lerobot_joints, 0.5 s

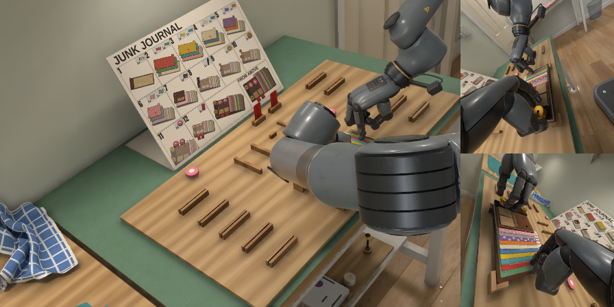R joints 114 70 -121 128 -136 25 -104, 462 -68 847, 13 9 -99, 78 61 16, 0, tips 23 42 81, 24 49 124, 6 43 75, -13 40 67. L joints 102 85 -120 117 -43 33 117, 441 122 875, 0 0 -100, -20 98 0, 37, tips 17 -20 124, 26 -74 125, 6 -74 125, -13 -41 67. Torso joints 554. Base. Camera 117 865 1581, 49 -63 -61, -84 -52 -14
{"right_j1.pos": 113.9, "right_j2.pos": 70.4, "right_j3.pos": -121.1, "right_j4.pos": 128.3, "right_j5.pos": -136.4, "right_j6.pos": 25.3, "right_j7.pos": -103.7, "right_grip.pos": 0, "right_thumb_x.pos": 23.3, "right_thumb_y.pos": 42.1, "right_thumb_z.pos": 81.2, "right_index_x.pos": 23.7, "right_index_y.pos": 49.3, "right_index_z.pos": 124.5, "right_middle_x.pos": 5.6, "right_middle_y.pos": 43.5, "right_middle_z.pos": 75.1, "right_ring_x.pos": -13.1, "right_ring_y.pos": 39.9, "right_ring_z.pos": 66.8, "left_j1.pos": 101.9, "left_j2.pos": 84.8, "left_j3.pos": -119.7, "left_j4.pos": 117.4, "left_j5.pos": -42.9, "left_j6.pos": 33.3, "left_j7.pos": 117.3, "left_grip.pos": 39, "left_thumb_x.pos": 16.7, "left_thumb_y.pos": -20.2, "left_thumb_z.pos": 123.9, "left_index_x.pos": 26.0, "left_index_y.pos": -73.9, "left_index_z.pos": 125.2, "left_middle_x.pos": 5.6, "left_middle_y.pos": -73.6, "left_middle_z.pos": 124.9, "left_ring_x.pos": -13.1, "left_ring_y.pos": -40.6, "left_ring_z.pos": 66.7, "t1.pos": 553.7, "forward.pos": 0.0, "left.pos": 0.0, "turn_left.pos": 0.0}

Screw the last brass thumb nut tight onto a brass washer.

{"right_j1.pos": 113.7, "right_j2.pos": 70.2, "right_j3.pos": -121.0, "right_j4.pos": 128.2, "right_j5.pos": -136.6, "right_j6.pos": 25.4, "right_j7.pos": -103.7, "right_grip.pos": 0, "right_thumb_x.pos": 23.7, "right_thumb_y.pos": 44.1, "right_thumb_z.pos": 80.3, "right_index_x.pos": 23.7, "right_index_y.pos": 49.5, "right_index_z.pos": 123.5, "right_middle_x.pos": 5.6, "right_middle_y.pos": 43.5, "right_middle_z.pos": 75.0, "right_ring_x.pos": -12.7, "right_ring_y.pos": 40.0, "right_ring_z.pos": 67.6, "left_j1.pos": 102.5, "left_j2.pos": 85.4, "left_j3.pos": -120.5, "left_j4.pos": 118.2, "left_j5.pos": -44.1, "left_j6.pos": 31.7, "left_j7.pos": 120.0, "left_grip.pos": 22, "left_thumb_x.pos": 16.7, "left_thumb_y.pos": -27.2, "left_thumb_z.pos": 123.9, "left_index_x.pos": 25.0, "left_index_y.pos": -66.9, "left_index_z.pos": 125.2, "left_middle_x.pos": 5.6, "left_middle_y.pos": -65.1, "left_middle_z.pos": 124.9, "left_ring_x.pos": -13.4, "left_ring_y.pos": -40.6, "left_ring_z.pos": 66.8, "t1.pos": 553.6, "forward.pos": 0.1, "left.pos": 0.0, "turn_left.pos": 0.0}
